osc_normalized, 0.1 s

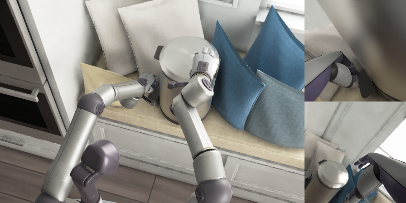R 526 -199 1225, 35 1 -94, 94 2 35, 106, tips 16 -12 136, 28 115 137, 6 116 138, -18 116 134. L 727 20 747, 31 -12 -94, -94 9 -33, 0, tips 16 -49 135, 23 -56 138, 5 -54 137, -12 -56 134. Camera -377 -267 2486, 51 13 -85, 24 -97 -1

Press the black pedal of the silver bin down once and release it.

[0.000, 0.000, 0.000, 0.000, 0.000, 0.000, -1.00, 0.000, 0.000, 0.000, 0.000, 0.000, 0.000, 0.000, 0.000, 0.000, 0.000, 0.000, 0.000, 0.010, -0.003, -0.062, 0.000, 0.000, 0.000, 0.99, 0.000, 0.000, 0.000, 0.000, 0.000, 0.000, 0.000, 0.000, 0.000, 0.000, 0.000, 0.000]
